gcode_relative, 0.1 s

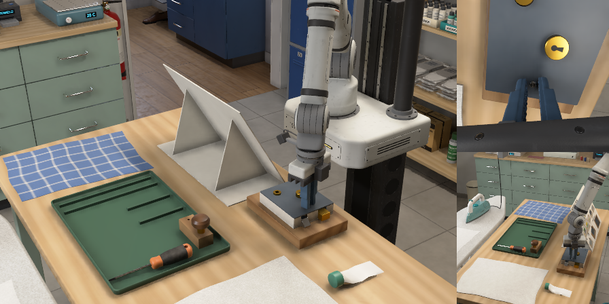R 383 297 82, 1 1 -100, -96 -27 -1, 13. Base. Camera 1240 1314 933, -46 -75 -47, -84 54 -2

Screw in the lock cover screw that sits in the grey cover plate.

G91 G1 X0.1 Y0.0 Z-0.9 A0.1 B0.0 C8.7 S13.0
